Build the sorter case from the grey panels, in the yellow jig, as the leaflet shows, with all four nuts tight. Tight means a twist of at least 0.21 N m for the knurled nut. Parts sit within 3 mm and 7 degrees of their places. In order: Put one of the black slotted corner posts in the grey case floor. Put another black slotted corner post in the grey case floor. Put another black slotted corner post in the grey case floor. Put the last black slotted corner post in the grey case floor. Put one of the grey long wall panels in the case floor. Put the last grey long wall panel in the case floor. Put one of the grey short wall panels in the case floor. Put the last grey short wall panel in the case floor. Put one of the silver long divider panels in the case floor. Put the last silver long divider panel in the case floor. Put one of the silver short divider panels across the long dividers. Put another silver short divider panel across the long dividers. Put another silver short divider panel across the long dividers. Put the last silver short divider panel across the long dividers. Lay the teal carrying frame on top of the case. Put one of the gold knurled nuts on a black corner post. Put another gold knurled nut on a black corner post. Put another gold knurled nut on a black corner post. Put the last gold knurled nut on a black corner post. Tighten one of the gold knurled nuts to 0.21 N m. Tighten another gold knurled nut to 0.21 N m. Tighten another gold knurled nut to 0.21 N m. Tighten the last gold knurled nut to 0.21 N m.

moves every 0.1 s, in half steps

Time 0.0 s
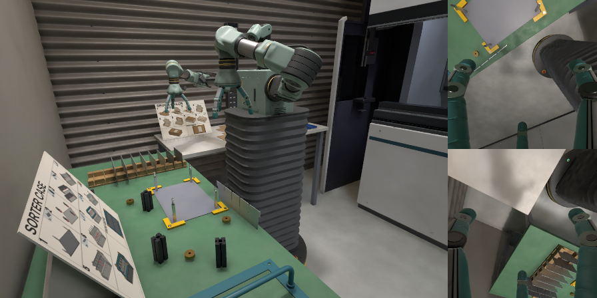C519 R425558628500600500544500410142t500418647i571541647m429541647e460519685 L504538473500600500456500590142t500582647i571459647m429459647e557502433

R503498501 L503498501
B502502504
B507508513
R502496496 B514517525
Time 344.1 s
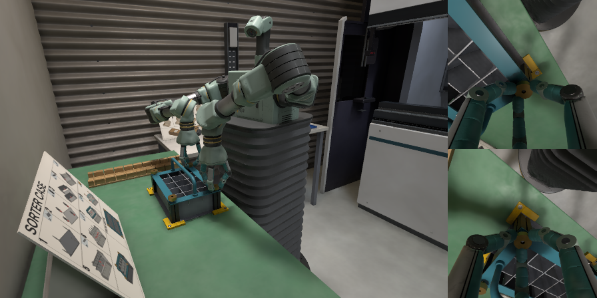C519 R461596491500600500557500418021t500482646i516509645m483509646e419549544 L490596437500600500593500538019t500521645i513489644m491487643e537501398

Rt500512494i486494492m516490490 L505496504500530500500
L505498504500524500500
L505498504500518500500
L506498503500514500500i487523486m516512489
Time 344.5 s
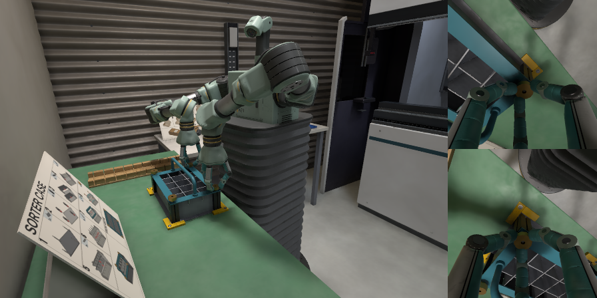C519 R461596491500600500557500418021t500483646i516510645m483509645e419549544 L490596437500600500597500525019t500522645i512490644m489489643e537501399

Rt500513494i485493492m517489490 L506498503500512500500
L506498503500512500500
L506498503500512500500i488523487m515512490
L506498503500512500500
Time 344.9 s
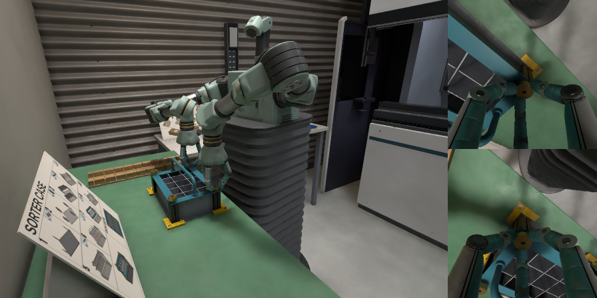C519 R461596491500600500557500418021t500483646i516510645m483509645e419549544 L490596437499600500598500519019t500522645i512490644m489489643e537500399

L503498501500498500500
L503498501
hold
Li489522487m514512490
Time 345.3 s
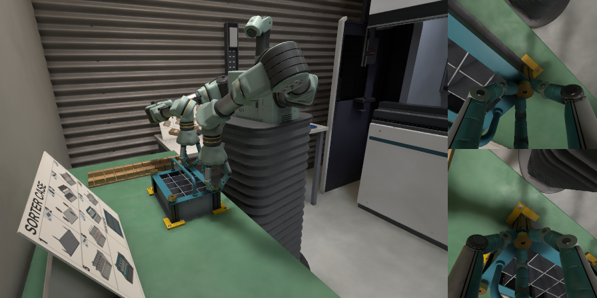C519 R461596491500600500557500418021t500483646i516510645m483509645e419549544 L490596437499600500598500520019t500522646i512491644m488490643e537501399

hold
L504498502500504500500
L505498501500514500500
L505498501500524500500m513512491
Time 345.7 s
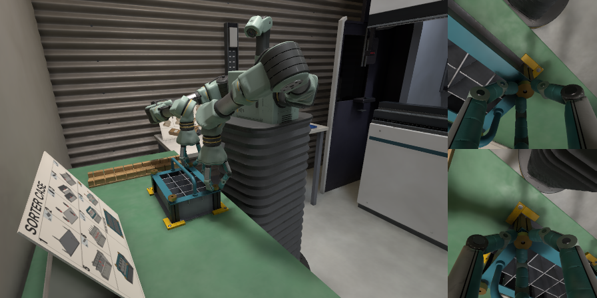C519 R461596491500600500557500418021t500483646i516510645m483509645e419549544 L490596437499600500599500517020t500523646i513492644m488491643e537500399

L506498503500532500500
L508498502500534500500
L508498502500536500500i490522488
L508498502500536500500
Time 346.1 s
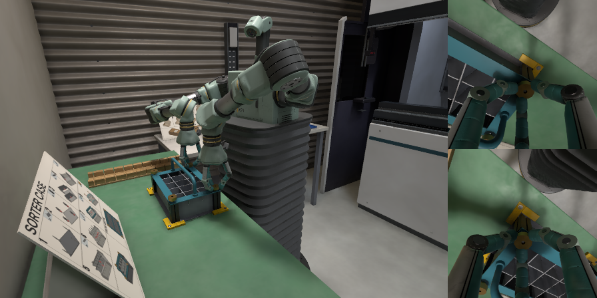C519 R461596491500600500557500418021t500483646i516510645m483509645e419549544 L490596438499600501600501499020t500523646i512492644m487491644e537500399

L508500502500536500500
L510500501500532500500
Lt499479490m515512491
L509500499499512498500
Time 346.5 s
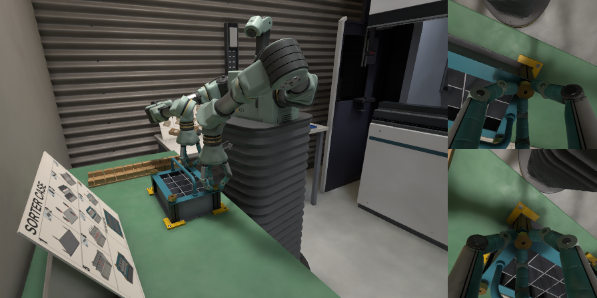C519 R461596491500600500557500418021t500483646i516510645m483509645e419549544 L490596438499600501599501484020t500523646i512491644m485492644e536499399

L509500499499506498500
Rt499512494i485492492m518489489
Rt499513493i484491491m519489488
Rt499515492i482490489m522487486 L503498501500500500500i491522489m516512490
Rt499515492
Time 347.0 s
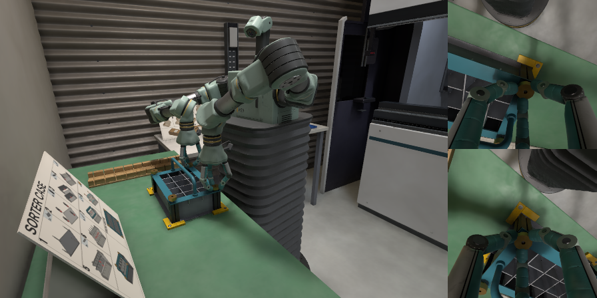C519 R461596491500600500557500418021t500483645i516510645m483509645e419549544 L490596438499600501599501483020t500523646i512491644m485492644e536499400

Rt499515493i482490490
Rt499515493
L503498501500500500500
hold
Lt499478489i492521490m516512489
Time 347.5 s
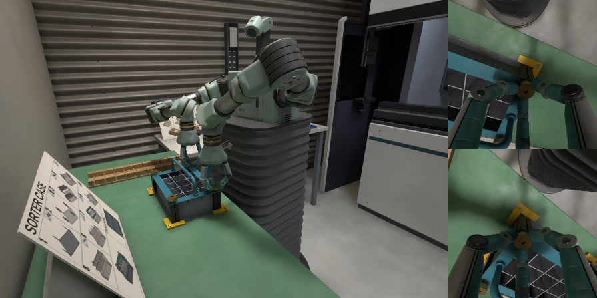C519 R461596491500600500557500418021t500483646i516509645m483509645e419549544 L490596438499600501599501484020t500523646i512492644m485492644e536499400

hold
hold
L503498501500500500500
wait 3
R503498501500496500500t499510495i488494494m515491492 Lt499485493i494512494m510508494
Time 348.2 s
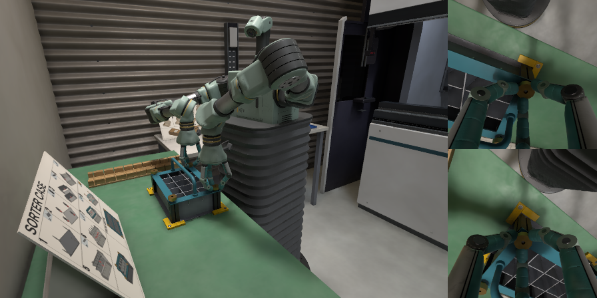C519 R461596491500600500557500418021t500483646i516509645m483509645e419549544 L490596438500600501599500485020t500523646i512492644m485493644e536499400

R503496501500486500500t500502499i497498499m504498499 Lt500496499i499503499m503502499
R503496501500466500500t500499500i501500500m499501500 Lt500501500i501500500m499500500
R503494501500428500500t500498500i502501500m498501500 Lt500502500i503499500m498499500
R503494501500394500500t500497500i503502500m498502500 Lt500503500i504499500m497499500
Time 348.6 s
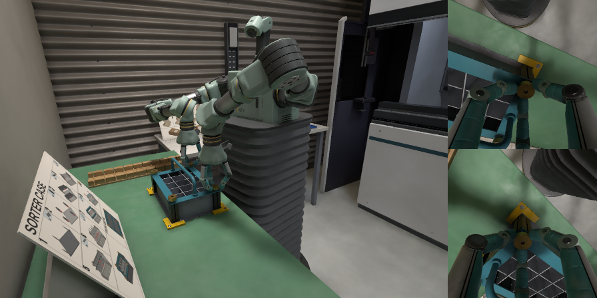C519 R461596491500600500570500429025t500481646i517510645m481510646e419547544 L490595438500600501599501485024t500525646i513490644m483491645e536499400

R503496501500370500500t500494500i505503500m496503500 Lt500505499i507497500m495497500
R504496502500360500500t500490500i506503501m493505500 Lt500505500i510496501m493496501
R502498503500358500500t500492500i505503501m495503500 Lt500502500i509496502m494495502
R502498503500358500500i504502501
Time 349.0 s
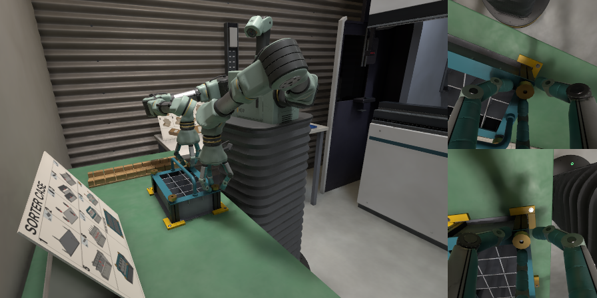C519 R462595490500600500600500496040t500472646i523513646m475514646e417539543 L490596438500600501599501485039t500530646i522487645m477488645e536499400

R501498502500358500500 Lm498498501
R501496502500356500500 Li502500501
R501496502500356500500 Lm499499500
R501498502500356500500
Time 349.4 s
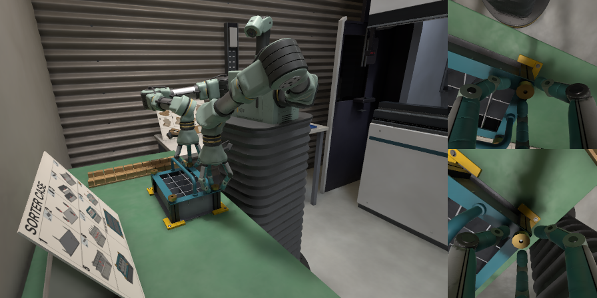C519 R462595490500600500572500569043t500470646i525514646m475514646e416531543 L490596438500600501599501485042t500530646i525486647m475486646e536499400

R503498501500356500500
R503498501500356500500
R501496502500356500500
R501498502500358500500
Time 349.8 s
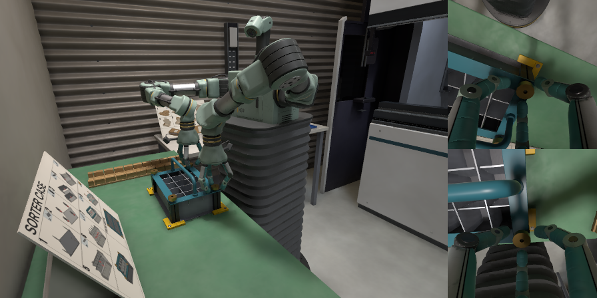C519 R462595490500600500500500600043t500470646i525514646m475514646e416523541 L490596438499600501599501485043t500530646i525486647m475485646e536499400

R501498502500358500500
R501498502500358500500
R501498502500356500500
R502498503500356500500
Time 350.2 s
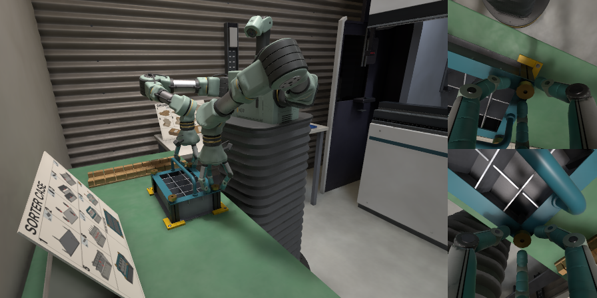C519 R463595490500600500428500570043t500470646i525514646m475514646e417516539 L490596438499600501599501485043t500530646i525486647m475485646e536499400

R501498502500356500500
R502500503502356499500
R501500502500356500500
R501500502500370500500
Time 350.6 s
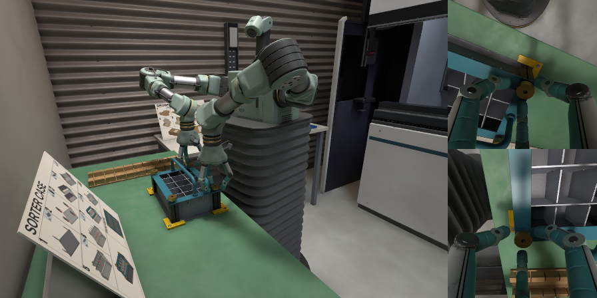C519 R463596491500600500400500496043t500470646i525514646m475514646e418509537 L490596438499600501599501485043t500530646i525486647m475485646e536499400

R501498502500410500500
hold
R503498501
hold
